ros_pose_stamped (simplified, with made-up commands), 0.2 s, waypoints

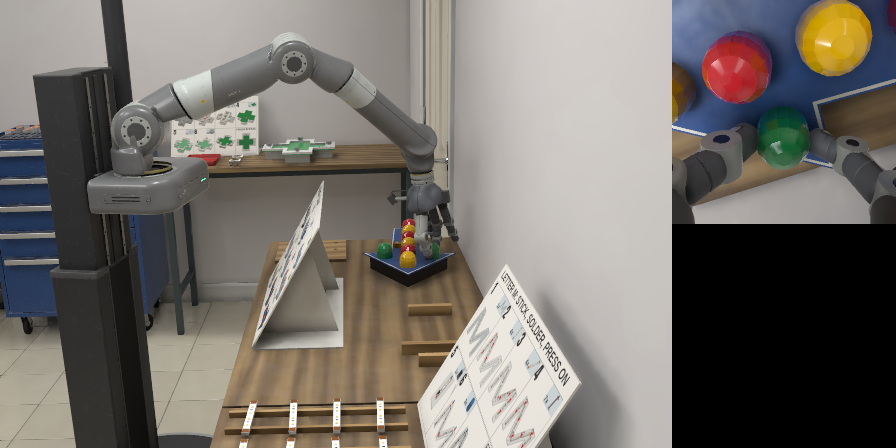R 719 259 69, 13 0 -99, 26 97 3, 35, tips 0 -31 175, 30 105 172, 0 27 177, -30 102 174. Base. Camera 873 -1678 700, -20 94 -28, 98 20 -3
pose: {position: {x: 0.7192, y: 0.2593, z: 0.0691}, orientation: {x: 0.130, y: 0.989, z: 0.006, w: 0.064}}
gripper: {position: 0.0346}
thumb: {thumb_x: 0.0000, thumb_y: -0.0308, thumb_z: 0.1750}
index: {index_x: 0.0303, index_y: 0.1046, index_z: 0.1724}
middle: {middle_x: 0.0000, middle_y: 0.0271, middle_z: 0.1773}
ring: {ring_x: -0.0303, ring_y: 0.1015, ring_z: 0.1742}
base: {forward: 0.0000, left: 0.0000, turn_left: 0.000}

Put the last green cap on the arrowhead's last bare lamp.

pose: {position: {x: 0.7183, y: 0.2597, z: 0.0719}, orientation: {x: 0.130, y: 0.990, z: 0.006, w: 0.062}}
gripper: {position: 0.0200}
thumb: {thumb_x: 0.0000, thumb_y: -0.0125, thumb_z: 0.1699}
index: {index_x: 0.0303, index_y: 0.1045, index_z: 0.1725}
middle: {middle_x: 0.0000, middle_y: -0.0001, middle_z: 0.1677}
ring: {ring_x: -0.0303, ring_y: 0.1075, ring_z: 0.1699}
base: {forward: 0.0000, left: 0.0001, turn_left: 0.000}
